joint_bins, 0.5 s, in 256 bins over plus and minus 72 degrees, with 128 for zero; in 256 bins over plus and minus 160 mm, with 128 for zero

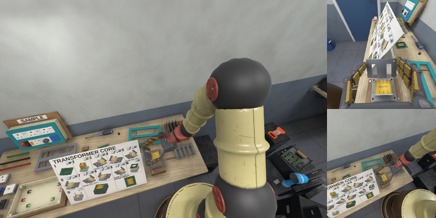R joints 5 8 25 130 72 56 19, 372 191 942, -2 79 -61, 100 4 1, 96. Torso joints 182. Base. Camera 52 174 1671, 64 -15 -75, -22 -97 0

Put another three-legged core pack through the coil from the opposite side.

125 129 129 127 129 124 128 175 128 128 128 128
